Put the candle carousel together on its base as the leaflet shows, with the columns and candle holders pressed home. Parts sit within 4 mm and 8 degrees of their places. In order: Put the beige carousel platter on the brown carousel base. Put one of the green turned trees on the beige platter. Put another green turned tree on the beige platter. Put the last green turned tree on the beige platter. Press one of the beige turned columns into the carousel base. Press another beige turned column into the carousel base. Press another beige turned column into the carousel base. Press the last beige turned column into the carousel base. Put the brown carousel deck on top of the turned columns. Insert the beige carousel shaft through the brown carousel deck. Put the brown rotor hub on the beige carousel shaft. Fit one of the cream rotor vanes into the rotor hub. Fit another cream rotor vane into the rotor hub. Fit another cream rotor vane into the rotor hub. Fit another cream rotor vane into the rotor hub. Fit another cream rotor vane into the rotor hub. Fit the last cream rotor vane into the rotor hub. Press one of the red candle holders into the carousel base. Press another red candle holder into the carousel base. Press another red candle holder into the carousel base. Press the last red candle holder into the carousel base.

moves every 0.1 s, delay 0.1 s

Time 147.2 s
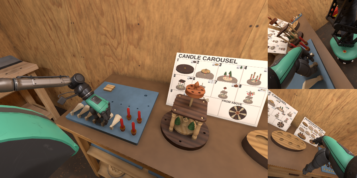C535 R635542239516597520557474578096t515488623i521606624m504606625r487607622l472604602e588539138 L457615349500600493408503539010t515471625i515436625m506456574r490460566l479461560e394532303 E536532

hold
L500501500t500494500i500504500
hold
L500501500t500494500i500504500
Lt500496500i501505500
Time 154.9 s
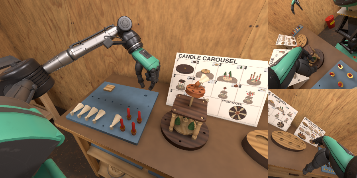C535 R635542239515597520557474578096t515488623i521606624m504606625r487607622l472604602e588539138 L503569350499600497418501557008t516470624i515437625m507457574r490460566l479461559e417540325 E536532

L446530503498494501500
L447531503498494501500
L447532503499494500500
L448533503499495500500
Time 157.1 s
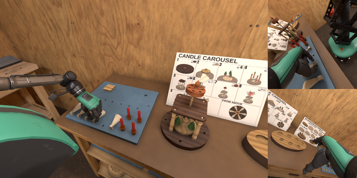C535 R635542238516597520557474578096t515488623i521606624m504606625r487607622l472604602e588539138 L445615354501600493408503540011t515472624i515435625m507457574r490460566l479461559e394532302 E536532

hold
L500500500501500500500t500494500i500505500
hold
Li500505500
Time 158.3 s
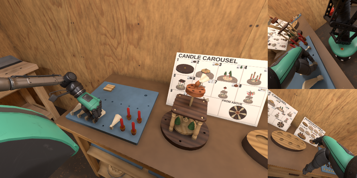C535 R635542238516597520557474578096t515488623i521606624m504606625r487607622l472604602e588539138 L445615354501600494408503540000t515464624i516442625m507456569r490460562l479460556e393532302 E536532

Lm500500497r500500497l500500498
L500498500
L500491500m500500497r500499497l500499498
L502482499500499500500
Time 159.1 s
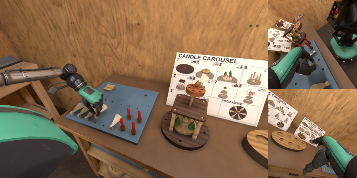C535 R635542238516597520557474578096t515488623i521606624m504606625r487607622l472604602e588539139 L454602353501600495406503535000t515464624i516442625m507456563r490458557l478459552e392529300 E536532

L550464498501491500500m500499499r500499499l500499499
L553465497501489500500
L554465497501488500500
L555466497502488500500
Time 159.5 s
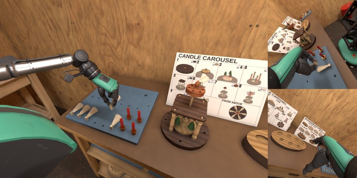C535 R635542238516597520557474578096t515488623i521606624m504606625r487607622l472604602e588539139 L477586352500600496402501521000t515463624i516442625m507455563r490458556l478458551e395531304 E536532

L555467497502488500500
L556468497501487500500
L557469497501487500500
L557470497502487501500e536512533
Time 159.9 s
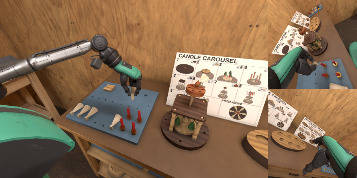C535 R635542238516597520557474578096t515488623i521606624m504606625r487607622l472604602e588539138 L501572351500600499400500503000t515463624i516442625m507455563r490458556l478458551e405537316 E536532

L558472497502487501500
L558472496501488500500
L559475496501489500500
L559477497501490501500
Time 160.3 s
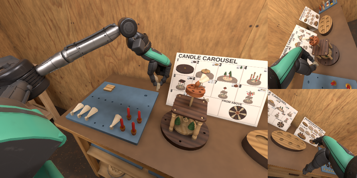C535 R635542239516597520557474578096t515488623i521606624m504606625r487607622l472604602e588539138 L527560350498600500401498485000t515463624i516442625m507455563r490458556l478458551e426540330 E536532

L555482497501491501500
L549487497501493500500e548491511
L538494498501496500500
L526499499501497500500
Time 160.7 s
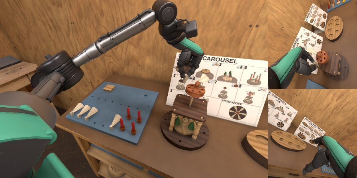C535 R635542238516597520557474578096t515488623i521606624m504606625r487607622l472604602e588539138 L548554348497600501403497475000t515463624i516442625m507455563r490458556l478458551e448537335 E536532

L512502500
Lt502489496r500499500
hold
hold
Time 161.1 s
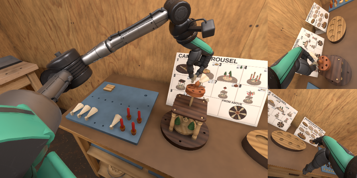C535 R635542239516597520557474578096t515488623i521606624m504606625r487607622l472604602e588539138 L551555348497600502404497473000t515464624i516442625m507455563r490457556l478458551e451537336 E536532

L500500500
hold
L501502501499500500500
L503506503497499500500
L503509503497499499500
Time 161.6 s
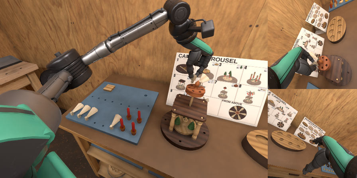C535 R635542239516597520557474578096t515488623i521606624m504606625r487607622l472604602e588539139 L551555349497600501404497473001t515464624i516442625m507455563r490457556l478458551e451538336 E536532

L501509501
L499509500
L499509500
L499507500
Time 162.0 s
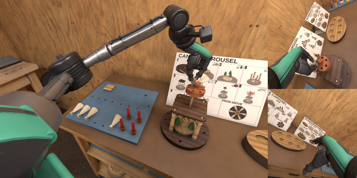C535 R635542239516597520557474578096t515488623i521606624m504606625r487607622l472604602e588539138 L552560349498600499404497472001t515464624i516442625m507455563r490457556l478458551e450540335 E536532

hold
hold
hold
Lt501494499i501507498
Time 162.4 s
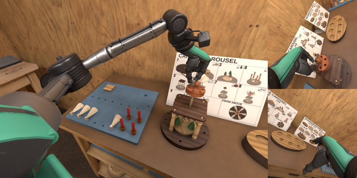C535 R635542239516597520557474578096t515488623i521606624m504606625r487607622l472604602e588539138 L552561349498600499404498472001t515464624i516442625m507455563r490457556l478458551e450540335 E536532

Lt500499500i500501500
Lt500501500i500499500
Lt500501500i500498500
Lt500502500i500498500
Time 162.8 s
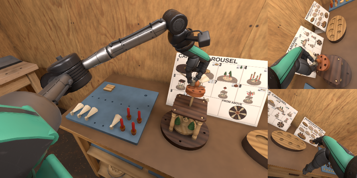C535 R635542239516597520557474578096t515488623i521606624m504606625r487607622l472604602e588539138 L552561349498600499404498472003t515466624i516440626m507455563r490457556l478458551e450540335 E536532

Lt500502500i499498500
hold
Lt500502500i499498500m500500502r500501502l500501501
Lm500502507r500500504l501502505
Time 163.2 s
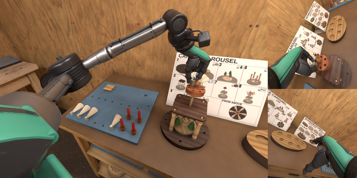C535 R635542239516597520557474578096t515488623i521606624m504606625r487607622l472604602e588539138 L552561349498600499404498473006t515468624i515438626m507455563r490457556l478458551e450540335 E536532

Lt500502500i500499500m500501505r500501504l500502503
Lm499501507l501502506
L500498500m499500505r500500502
L500496500m499500505r500502504l501501504
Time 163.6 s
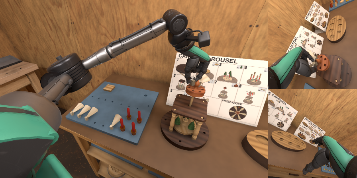C535 R635542239516597520557474578096t515488623i521606624m504606625r487607622l472604602e588539138 L552561349498600499404498472008t515469624i515437626m506456571r490458561l479461557e450540335 E536532

L500494499m500500502r500502504
L499491499m500500502l500500502
L497485500r500500502
L488483499500502500500r500500502
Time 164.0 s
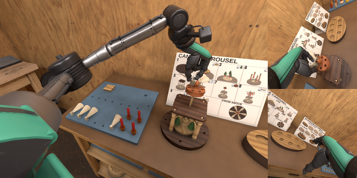C535 R635542239516597520557474578096t515488623i521606624m504606625r487607622l472604602e588539138 L551556349498600499404498473007t515469624i515437626m506456574r490460565l479461559e450538336 E536532

L474486498500504500500
L458493498499506500500
L446503497499508500500e448502489
L439512497499510499500
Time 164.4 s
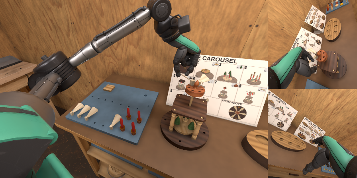C535 R635542239515597521557474578096t515488623i521606624m504606625r487607622l472604602e588539138 L535554348498600499402498481008t515469624i515437626m506456574r490460566l479461560e435538333 E536532

L438518496499512499500
L439524496499513500500
L441527496498513500500
L442530497498514500500
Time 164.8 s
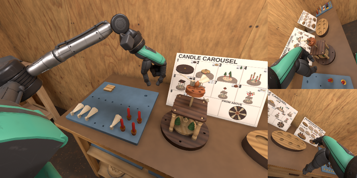C535 R635542239515597521557474578096t515488623i521606624m504606625r487607622l472604602e588539138 L509563346500600498400499499008t515469624i515437626m506456574r490460566l479461560e410538320 E536532

L444533497498515500500
L446537497498514499500
L449542497498513499500
L453546498498513500500e483492477
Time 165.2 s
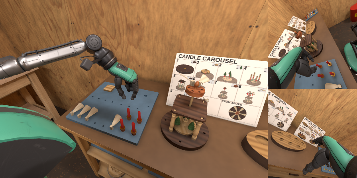C535 R635542239515597521557474578096t515488623i521606624m504606625r487607622l472604602e588539139 L486579345501600496402502520008t515469624i515437626m506456574r490460566l479461560e395531305 E536532

L458549498498512500500e491497486
L466550499499511500500
L475550499499509501500
L484542499500506501500
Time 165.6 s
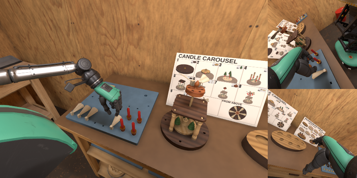C535 R635542239516597520557474578096t515488623i521606624m504606625r487607622l472604602e588539138 L470601344500600493406503535008t515469624i515437626m506456574r490460566l479461560e393530302 E536532

L493532499500504500500
L498520500
L499508500
hold
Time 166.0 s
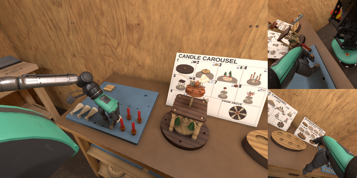C535 R635542239516597520557474578096t515488623i521606624m504606625r487607622l472604602e588539138 L468611344500600493408503538008t515469624i515437626m506456574r490460566l479461560e394532303 E536532

hold
hold
L501506501500501501500t501502501i500498500
L501512501499502502500
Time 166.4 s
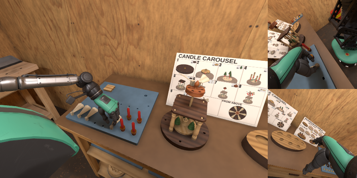C535 R635542239516597520557474578096t515488623i521606624m504606625r487607622l472604602e588539139 L468611344499600493408502539008t515470624i515437626m506456574r490460566l479461560e395532304 E536532

L500512500t500501500
L499509500
hold
hold
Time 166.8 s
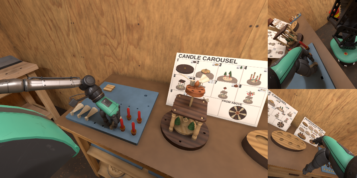C535 R635542239516597520557474578096t515488623i521606624m504606625r487607622l472604602e588539138 L468615344498600492408501540010t515471624i516435626m506456574r490460566l479461560e396534306 E536532

hold
L500500500
Lt500497500i500503500
L500501500t500495500i500506500
L500502500
Lt500496500i500505500
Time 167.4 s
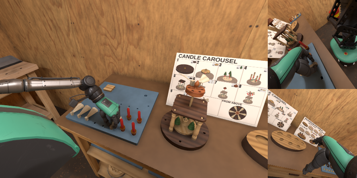C535 R635542239516597520557474578096t515488623i521606624m504606625r487607622l472604602e588539138 L468616344498600492408501540005t515468624i516439626m506456574r490460566l479461560e396534306 E536532

Lt500499500
Lt500495499i501507498m500500499r500500499l500500499
L500499500t501490497i502512496m500500497r500500497l501500497
Lt501488496i502513495
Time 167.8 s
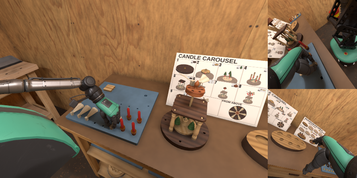C535 R635542239516597520557474578096t515488623i521606624m504606625r487607622l472604602e588539138 L468616344498600492408501540002t515466624i516442626m506456574r490460566l479461559e396534306 E536532

Lm500500497r500500497
Lt501487496i502513496m500500497r500500497l501500497
Lm500500497
Li502513495m500500497r500500497
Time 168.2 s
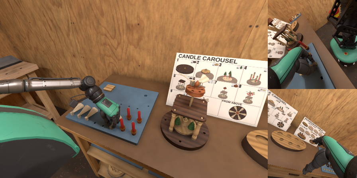C535 R635542239516597520557474578096t515488623i521606624m504606625r487607622l472604602e588539138 L468616344498600492408501540000t515465624i516443626m506456570r490460562l479461556e396534306 E536532

Li502513495m500500497r500500497l500500498
L500498500t501491497i502510496m500500497l500500498
L500491500i501508497m500500497r499499497l500500498
L501481500500499500500t501492497m500500497l500499498
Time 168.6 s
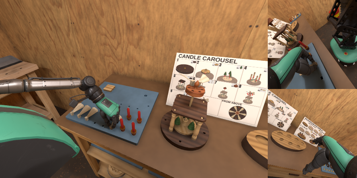C535 R635542239516597520557474578096t515488623i521606624m504606625r487607622l472604602e588539138 L468615344498600492408501540001t515465624i516443625m506456566r491460559l479461553e396533305 E536532

L505468500501494500500t501490497i501510497m500500497
L510458501501488500500t501488496i502512495m500499498r500499499l500499499
L519452501501481500500t501487496i502513495r500498499l500499499
L529450502502476500500
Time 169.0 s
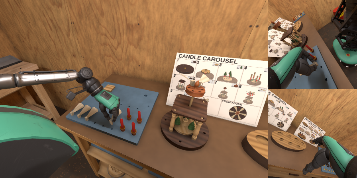C535 R635542239516597520557474578096t515488623i521606624m504606625r487607622l472604602e588539138 L472600344499600494404501528001t515465624i516443625m506455563r490459557l479460552e393529300 E536532

L536451502502472501500t502486496l500499499
L540453502502469501500
L544457502502467501500
L547460502502465501500
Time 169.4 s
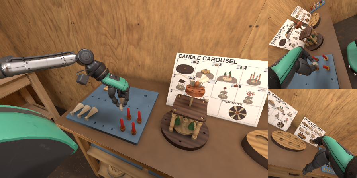C535 R635542239516597520557474578096t515488623i521606624m504606625r487607622l472604602e588539139 L487579346499600497401498485001t515465624i516443625m506455563r490458556l478459551e394528302 E536532

L549463502501464501500
L551465503501464501500
L553468503501464502500e571530557
L556471502501465502500e585516551
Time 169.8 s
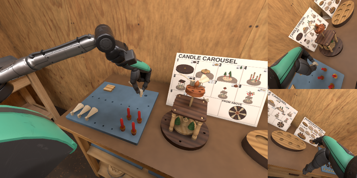C535 R635542239516597520557474578096t515488623i521606624m504606625r487607622l472604602e588539139 L509563347498600497422497438001t515465624i516443625m506455563r490458556l478459551e415541324 E536532

L558475499501468503500
L559481497500471503500e588490526
L555489495500476503500e572476513
L547496495500482502500t502488496i502512496r500499500e554470504
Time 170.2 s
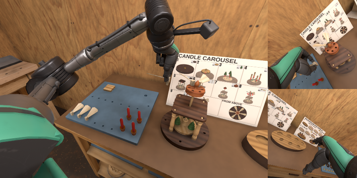C535 R635542238516597520557474578096t515488623i521606624m504606625r487607622l472604602e588539138 L533553346496600496458495409001t515465624i516443625m506455563r490458556l478459551e450537335 E536532

L535502496500488501500e537474499
L523506496500492501500e523484498
L511505498e512490498
Le504498499
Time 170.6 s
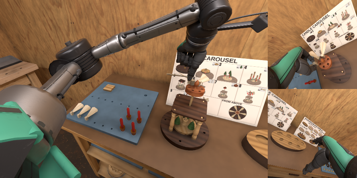C535 R635542238516597520557474578096t515488623i521606624m504606625r487607622l472604602e588539139 L547554345494600495474494404001t515465624i516443625m506455563r490457556l478459551e462529335 E536532

hold
hold
Lt502489496i502511496
Lt502489497
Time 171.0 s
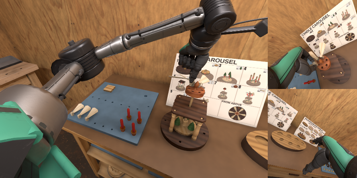C535 R635543239516597520557474578096t515488623i521606624m504606625r487607622l472604602e588539138 L548555345494600495474494404001t515465624i516443625m506455563r490457556l478459551e462530335 E536532

L500502501
L500506503499500500500t502488496i502512496
L500509503
L500510502499501500500
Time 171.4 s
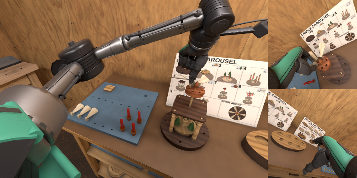C535 R635543239516597520557474578096t515488623i521606624m504606625r487607622l472604602e588539138 L548557346494600495474493404001t515465624i516443626m506455563r490457556l478459551e462531335 E536532

L500509500t501489497
L499509499
L499507500t501490497i501511496
hold
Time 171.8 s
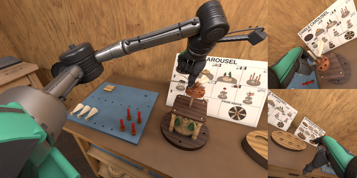C535 R635543239516597520557474578096t515488623i521606624m504606625r487607622l472604602e588539138 L548561346494600494473493404001t515465624i516443626m506455563r490457556l478459551e461533336 E536532

Lt501491497i501510497
Lt502491497i502509497
hold
L500500500500502500500t501492497
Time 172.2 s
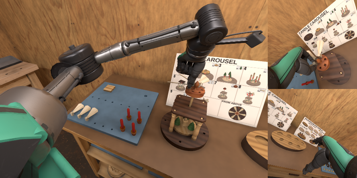C535 R635543239516597520557474578096t515488623i521606624m504606625r487607622l472604602e588539138 L548562346494600494473493404001t515465624i516442626m506455563r490457556l478459551e461533336 E536532

L500500501500507500500t501491497i501509497
L501500502501514499500t502490497i501510497
L501500503501520499500t502487496i502512496
L502500505500526499500i502513495
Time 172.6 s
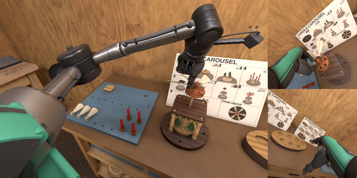C535 R635543239515597520557474578096t515488623i521606624m504606625r487607622l472604602e588539138 L548562346494600496459494409001t516465624i516443626m506455563r490457556l478459551e457534336 E536532

L503500505500532499500
L504500505500537499500t501488496i501512495e482504500
L505500505500540499500e486504500
L506500504500542498500e493507500
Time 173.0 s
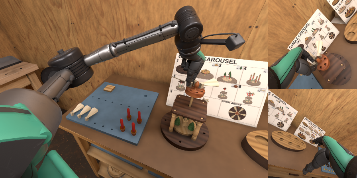C535 R635542239516597520557474578096t515488623i521606624m504606625r487607622l472604602e588540139 L549561348493600499420494440001t516465624i516443625m506455563r490457556l478459551e450536336 E536532

L507500502500542498500e500508500
L507500501499542498500e508507500
L508500499499542499500
L509500498499542499500
